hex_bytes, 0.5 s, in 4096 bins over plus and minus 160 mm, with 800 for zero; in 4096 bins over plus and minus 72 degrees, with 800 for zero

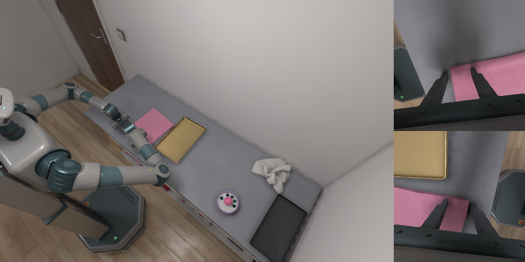R -387 1265 726, 9 99 10, -66 13 -74, 60. L -532 1265 869, 9 99 9, 69 -13 71, 60. Base. Camera 1283, -1 83 56, 100 1 0

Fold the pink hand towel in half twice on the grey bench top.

8027DF80A8118027F193D80081880A7F67FC801942800800800
